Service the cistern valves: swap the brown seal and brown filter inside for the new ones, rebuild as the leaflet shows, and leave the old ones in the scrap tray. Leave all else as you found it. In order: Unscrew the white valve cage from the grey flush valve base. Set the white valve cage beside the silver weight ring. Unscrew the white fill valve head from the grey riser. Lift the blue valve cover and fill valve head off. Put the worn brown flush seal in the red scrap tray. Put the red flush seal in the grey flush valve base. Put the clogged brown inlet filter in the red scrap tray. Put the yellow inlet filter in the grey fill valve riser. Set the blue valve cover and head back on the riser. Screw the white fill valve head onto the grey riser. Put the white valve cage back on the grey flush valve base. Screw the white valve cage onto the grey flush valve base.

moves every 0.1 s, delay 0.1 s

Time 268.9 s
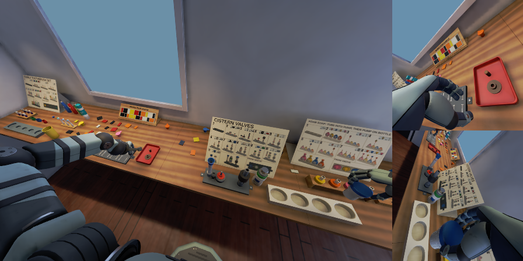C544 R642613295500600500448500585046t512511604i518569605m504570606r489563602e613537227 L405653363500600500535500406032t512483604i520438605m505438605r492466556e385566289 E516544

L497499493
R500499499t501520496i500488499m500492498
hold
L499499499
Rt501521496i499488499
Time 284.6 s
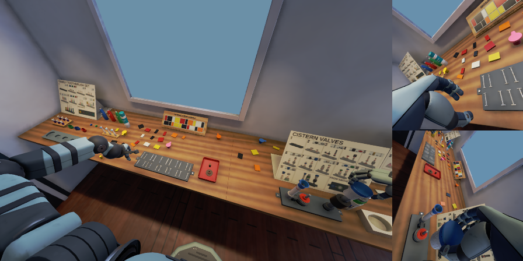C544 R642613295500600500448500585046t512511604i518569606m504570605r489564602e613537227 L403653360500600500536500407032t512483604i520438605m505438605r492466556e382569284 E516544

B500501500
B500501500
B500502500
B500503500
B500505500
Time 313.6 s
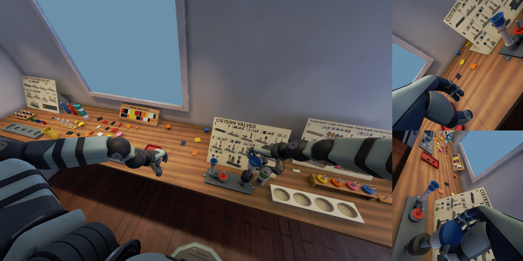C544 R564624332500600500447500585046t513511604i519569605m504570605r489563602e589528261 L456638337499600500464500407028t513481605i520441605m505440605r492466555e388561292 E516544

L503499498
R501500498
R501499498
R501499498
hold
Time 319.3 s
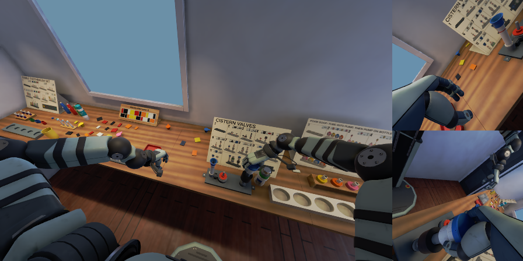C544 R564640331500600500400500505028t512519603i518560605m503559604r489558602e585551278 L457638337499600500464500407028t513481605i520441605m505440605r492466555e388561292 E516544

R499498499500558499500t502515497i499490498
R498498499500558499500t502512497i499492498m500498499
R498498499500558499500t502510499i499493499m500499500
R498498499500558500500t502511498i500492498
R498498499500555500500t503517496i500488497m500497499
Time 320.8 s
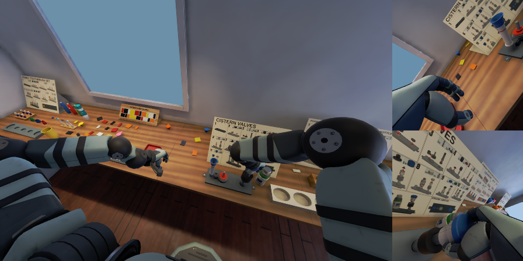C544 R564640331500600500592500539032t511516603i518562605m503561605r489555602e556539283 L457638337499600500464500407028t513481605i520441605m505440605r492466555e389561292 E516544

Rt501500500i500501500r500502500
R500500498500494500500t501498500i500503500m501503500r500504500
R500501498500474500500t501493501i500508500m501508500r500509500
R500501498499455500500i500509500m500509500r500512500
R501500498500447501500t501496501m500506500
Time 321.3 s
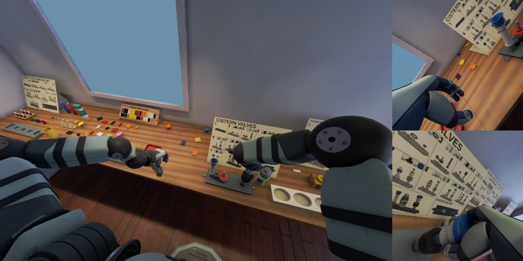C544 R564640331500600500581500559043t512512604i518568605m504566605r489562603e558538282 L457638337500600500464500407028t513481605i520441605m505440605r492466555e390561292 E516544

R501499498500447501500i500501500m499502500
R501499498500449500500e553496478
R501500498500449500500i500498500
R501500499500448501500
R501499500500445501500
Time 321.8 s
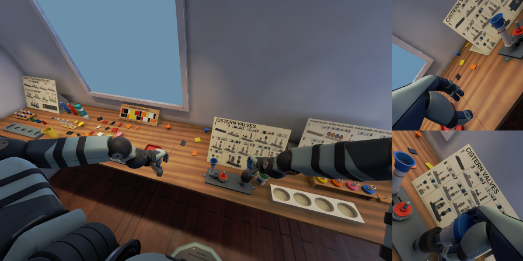C544 R563640331501600499500501600048t513509605i518570605m503570605r489570602e580533272 L457638337499600500464500407028t513481605i520441605m505440605r492466555e389561293 E516544

R501499500500443501500
R501499499501442501500
R501500499500442501500
R501500499500442500500
R500500499500442500500
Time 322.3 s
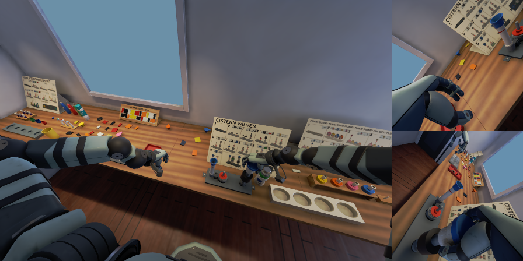C544 R563640331500600500414500551048t513509605i518570605m503570605r489570602e591541270 L457638337499600500464500407028t513481605i520441605m505440605r492466555e389561293 E516544

R500500499500442500500t500499500
R500500498499452500500i500496500m500496500r500496500
R500499497499467500500i500493500m500493500r500495500
R500499497500483500500i500495500m500495500r500495500
R501499497500494500500i500495500m500495500r500495500
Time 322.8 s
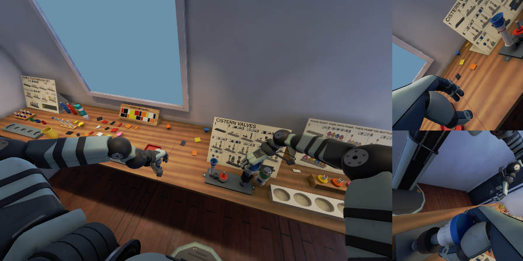C544 R563640331500600500404500472044t513509605i518565605m503566605r489566602e584554280 L457638337499600500464500407028t513481605i520441605m505440605r492466555e389561292 E516544

Ri500495500m500495500r500495500
Rt500512499i500493499m500497499
Rt500501500i500499500m500499500
Rt500501500i500499500m500499500
R500499499t501515497i500489497m500495499r500496500
R500499499500515500500t503534490i499479494m501490497r500495500
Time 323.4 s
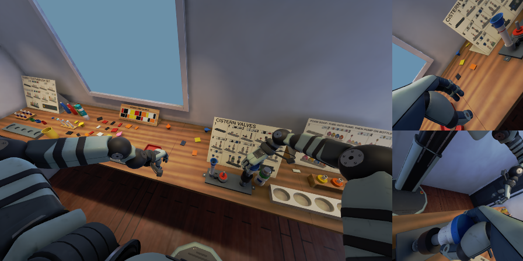C544 R564640331500600500405500470037t513511605i518561605m503561605r489560602e583555281 L457638337499600500464500407028t513481605i520441605m505440605r492466555e389561292 E516544

R500499499500537500500t504543482i499474490m501487496
R500499498501552500500t503533488i499477492m501490497
R500499498501557499500t501524493i499483495m500492498e518472475
R499499499500557499500t501516496i498487496m500495498
R499499499500557500500t501511498i498490498m500497499
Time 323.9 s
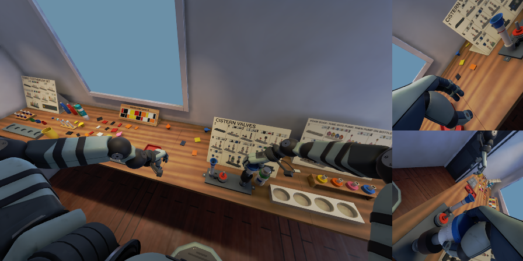C544 R563640331500600500406500535028t513518604i519559605m503559605r489555602e589545273 L457638337499600500464500407028t513481605i520441605m505440605r492466555e388561292 E516544

R499499499500558500500t501507499i499493498m501498499
R499499499499558499500t501504500i499494499
R499499499499555499500t502505500i499493499
R499498499500552499500t502510499i499490498m500496499
R499499499500551499500t503518496i499486496m500494498
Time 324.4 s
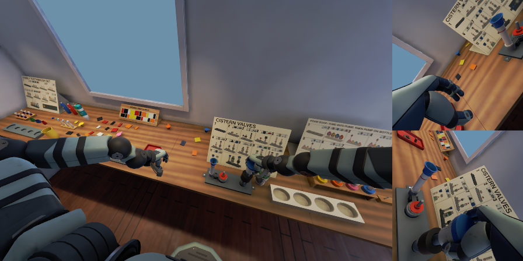C544 R564640331499600500482500598031t512515604i518560605m504559605r489555602e587535269 L457638337499600500464500407028t513481605i520441605m505440605r492466555e389561293 E516544

R499499499500550499500
R499499499500551500500t502516496
R499499499500554500500t502515497
R499498499499554500500t501511498i500490498m500496499
R499498499499543500500t501504500i500497500m500499500
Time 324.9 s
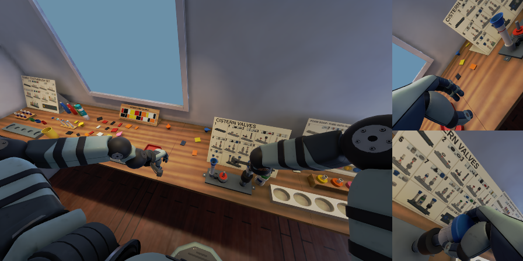C544 R564640331500600501568500574029t513517604i517559605m503559605r489555602e564535280 L457638337499600500464500407028t513481605i520441605m505440605r492466555e389561292 E516544

R499498499500528500500t501500500i500501500m500501500
R499498499500514500500t501500500r500501500
Rt501500500i500501500m500501500r500502500
Rt500499500
R499500498499496500500t500497500i500502500m500502500r500504500
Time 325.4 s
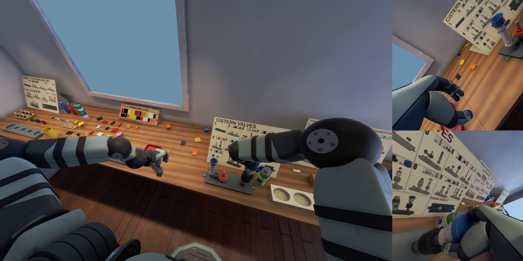C544 R564640331500600501593500537033t513515604i518562605m503561605r489556602e555540284 L457638337499600500464500407028t513481605i520441605m505440605r492466555e389561292 E516544

R500501498499477500500t500492500i500508500m501508500r500508500
R500501498500456500500t500493500i500509499m501510499r500511500e529485488
R501499498500447500500t500496501i500508500m501507500r500510500
R502499498500447501500i500502500m500502500 L502499498500500500500
R502499498500448501500t500501500i500499500
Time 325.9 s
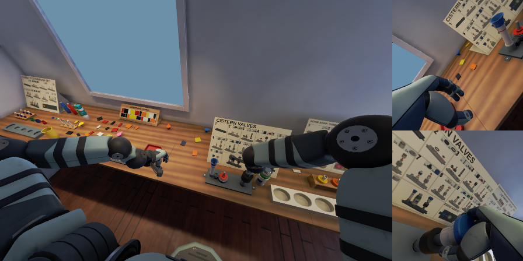C544 R564641331500600500563500578050t512508604i518571605m503571605r489567602e565535279 L457638337500600500464500407028t513481605i520441605m505440605r492466555e390561292 E516544

R501499499501449500500i500498500
R501499500501448500500m500499500
R501499500500445501500
R501499499500443501500
R501499499500442501500
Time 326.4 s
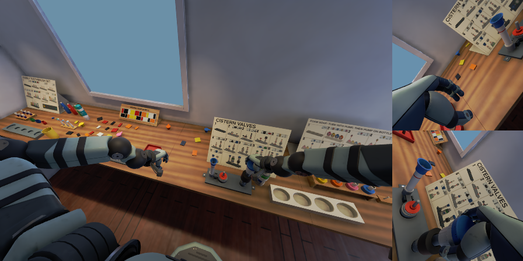C544 R563641331501600499473501596048t512509604i518570605m503570605r489570602e587535269 L457638337500600500464500407028t513481605i520441605m505440605r492466555e389561293 E516544

R500500499500441500500
R500500499500441500500
R500499498500442500500
R500499498500443500500
R500500498499451500500t500504500i500496500m500497500r500496500
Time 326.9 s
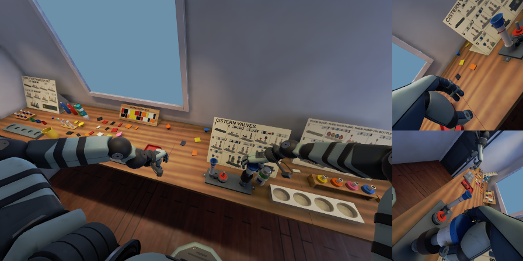C544 R563640331501600500403500524048t513509604i518570605m503570605r489570602e588546275 L457638337500600500464500407028t513481605i520441605m505440605r492466555e389561292 E516544

R501500497499466500500t500505500i500493500m500493500r500495500
R501500497500481500500t500505500i500495500m500495500r500495500
Rt500499500i500495500m500495500r500495500
Rt500498500i500495500m500495500r500494500
Rt500510499i500495499m500498499r500494500
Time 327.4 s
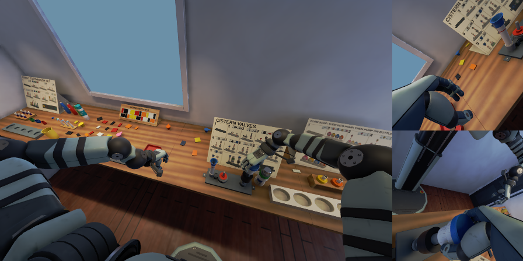C544 R564640331500600501405501470038t513513604i518564605m503564605r489565603e583555281 L457638337500600500464500407028t513481605i520441605m505440605r492466555e389561292 E516544

R500500499500513500500t502528493i500487497m500494498r500497500
R500499500500535500500t504542484i499479493m500490497r500498500
R500499499500551501500t505539483i499476492m500490497e520474477
R499499498500557500500t504533487i499477492r500498500
R498499498500558500500t504529490i499481495m501492498r500497500
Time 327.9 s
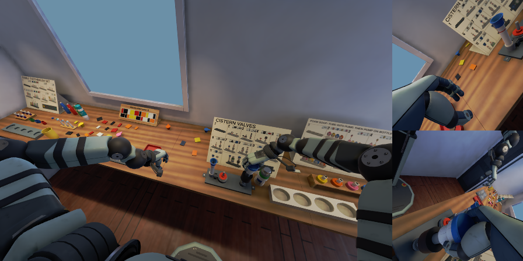C544 R564641331500600500401500512027t512519603i518561605m503559604r489559602e587548276 L457638337500600500464500407028t513481605i520441605m505440605r492466555e388561292 E516544

R498499499500558500500t504525493i499484496m501494499
R498499499500558499500t504520495i499487497m501495499
R498499499500558499500t503516497i499489498m500497499e491484496
R498499499500556499500t503512497i499491498
R498499499500553500500t503511498i499492498m500498499
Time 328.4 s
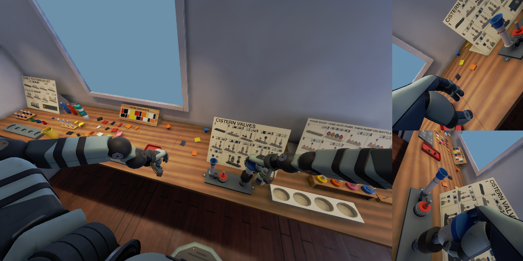C544 R564641331500600500460500592029t512518604i518561605m503559605r489556602e589537268 L457638337500600500464500407028t513481605i520441605m505440605r492466555e388561293 E516544

R498499500500551500500i499490498
R498499500500551499500t503516497i499487497m501496499
R498499500500551499500t504522494i499484496m501494499
R498499500500553499500t504523494
R498499500501555500500t503518496i500487497m500495499
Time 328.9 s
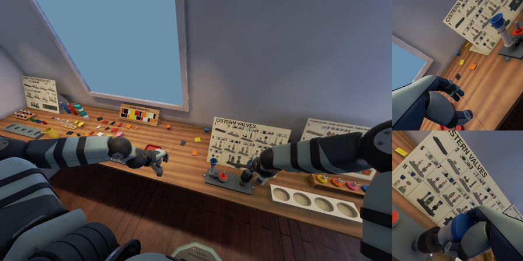C544 R564641331500600499550501587029t512518604i517561605m503559604r489556602e569534278 L457638337500600500464500407028t513481605i520441605m505440605r492466555e389561293 E516544

R499499500501545500500t501507499i500495499m500498499
R499499500500529500500t500499500i500501500m500500499
R500498499500515500500m500501500r500501500
Rt501499500m500501500r500502500
R500499499t501499500i500501500m500501500
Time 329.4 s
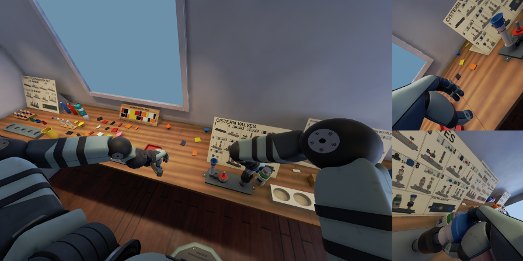C544 R564641331500600500593500538032t511517604i517563605m503560604r489556602e556540284 L457638337500600500464500407028t513481605i520441605m505440605r492466555e389561293 E516544

R500500499500498500500t501498500i500502500m500503500r500503500
R500500499500479500500t501493500i500507500m500508500r500508500
R501500499499457500500i500508500m501509500r500511500
R501500497500447500500m500506500r500510500e540484483
R502499497500447501500i500501500m500502500
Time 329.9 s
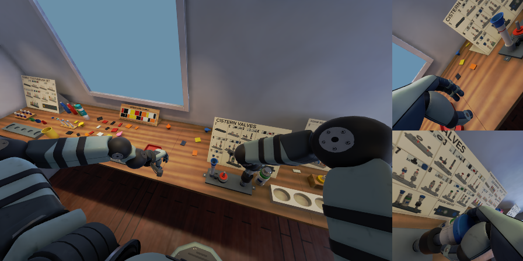C544 R564641331500600499578500563044t512511604i517569605m503568605r489564603e561537281 L457638337500600500464500407028t513481605i520441605m505440605r492466555e390561292 E516544

R502499498500448501500
R501499500501449500500t501500501
R500500499501448500500
R500499499500446501500
R501499499500443501500
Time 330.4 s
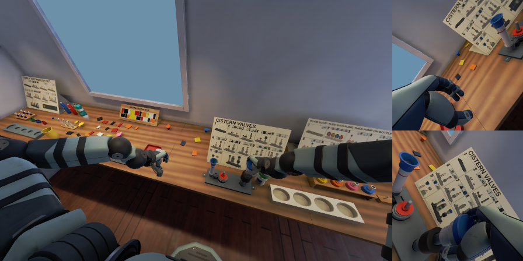C544 R563641331501600500495500600048t513509604i517570605m503570605r489570603e584535271 L457638337500600500464500407028t513481605i520441605m505440605r492466555e389561293 E516544

R502499499500442501500
R502499499500442500500
R501499499500442500500
R500500499500442501500
R500500498500442500500
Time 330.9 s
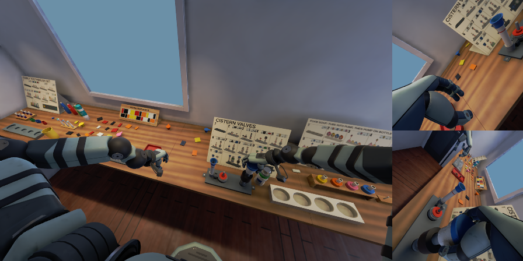C544 R564641331501600500411501546048t513509605i517570605m503570605r489570603e590543272 L457638337500600500464500407028t513481605i520441605m505440605r492466555e389561293 E516544

R500500498500449500500t500502500i500496501m500497501r500497500
R500500498499464500500t500506500i500493501m500494501r500495500
R500500498499480500500i500495500m500491500
Ri500495500m500495500r500495500
Rt499500500m500499500r500494500
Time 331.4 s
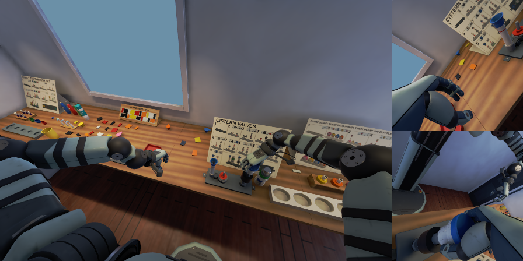C544 R564641331500600500404500471039t513513605i517565606m503564606r489566603e583555281 L457638337500600500464500407028t513481605i520441605m505440605r492466555e389561292 E516544

Rt500515497i500490498m500497499r500493500
Rt503532490i500482495m500492497
R500499499t505543480i500476491m501488495
Rt504534486i499479493m501493497
R499498498500510500500t503528490i499481494m500494498
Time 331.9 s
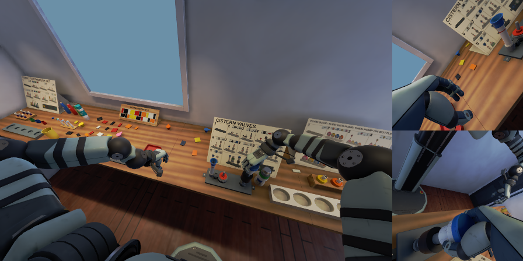C544 R564641331500600500405500470028t513519603i518560605m503559604r489558603e583556281 L457638337500600500464500407028t513481605i520441605m505440605r492466555e389561292 E516544

R499498498501532500500t502525492i499484496m500495499
R499498499501550499500t502521494i499486497m500496499e519472478
R499498499500557499500t502518495i499488497m500497499
R498498499500558500500t502515497i499490498m500498500
R498498500500558500500t502513497i499491498
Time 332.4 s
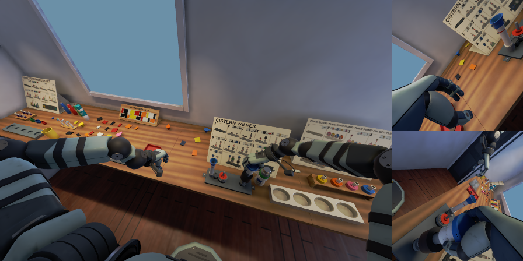C544 R564641331500600500405500530029t512519604i518561605m503560604r489558603e589546274 L457638337500600500464500407028t513481605i520441605m505440605r492466555e388561293 E516544

R499498500500558500500t503513497
R499498499500558499500t503514497i499490498
R499498499500557499500t503518496i499488498m500497499
R499498500500554499500t503520495i500487497m500496499
R499498500500551500500i500486497
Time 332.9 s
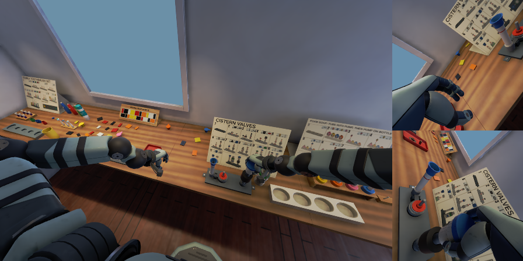C544 R564641331500600499478501598030t513518604i517561605m503560605r489558603e588536269 L457638337500600500464500407028t513481605i520441605m505440605r492466555e389561293 E516544

R499498500501550500500
R499498500500551499500i499487497
R499498500500554499500t504519495
R499498500500556499500t503516496i499489497m500497499
R499498500500545500500t501507499i500495499m500499500
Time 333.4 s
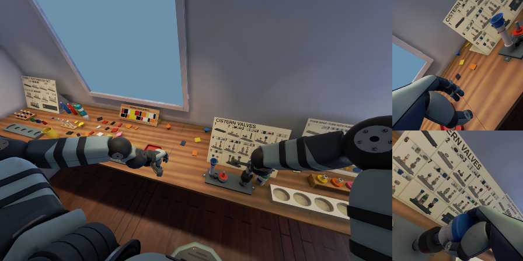C544 R564641331500600500565500576029t512519604i518561605m503560605r489558603e565536280 L457638337500600500464500407028t513481605i520441605m505440605r492466555e389561293 E516544

R499498500501531500500t500499500i501500500m501500500
R500498500500516500500i501500500m500501500r500501500
R500498500500506500500t501499500i500501500r500502500
R500499499m500501500
R500500498500499500500t501498500i500502500m500502500r500503500
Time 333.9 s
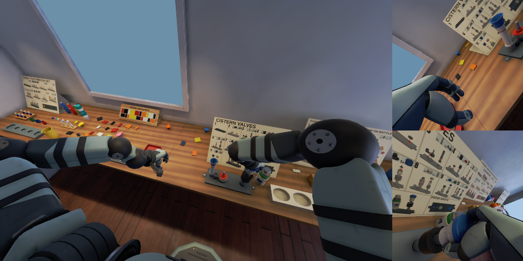C544 R564641331500600500593500537033t512516604i518562605m503562605r489559603e556541284 L457638337500600500464500407028t513481605i520441605m505440605r492466555e389561292 E516544

R501501498500481500500t501494500i500506500m500506500r500507500
R501500499500459500500t500493501i500508500m500508500r500510500e527486488
R502499498500448500500i499507500m500506500
R503499497500447500500i499502500m500502500
R502499498500448501500
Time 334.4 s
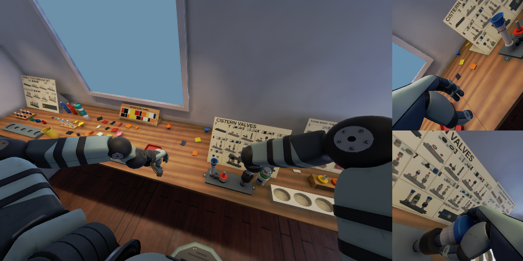C544 R564641331500600500565500576047t512510604i518570605m503570605r489569603e565536280 L457638337500600500464500407028t513481605i520441605m505440605r492466555e390561292 E516544

R501500499500449501500
R500500499500449500500
R500499500500446500500
R500498500500443501500
R501499499500442501500
